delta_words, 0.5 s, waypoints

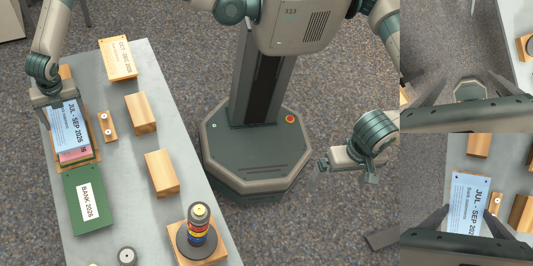R -394 1087 743, 1 100 0, 94 -1 35, 105. L 399 960 472, 0 100 0, -99 0 -12, 128. Base. Camera 1986, 3 84 54, 100 -4 0

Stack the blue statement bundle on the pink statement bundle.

R left 2 down 7 tipaway 0 close 10 L right 0 tipaway 0 B500500500
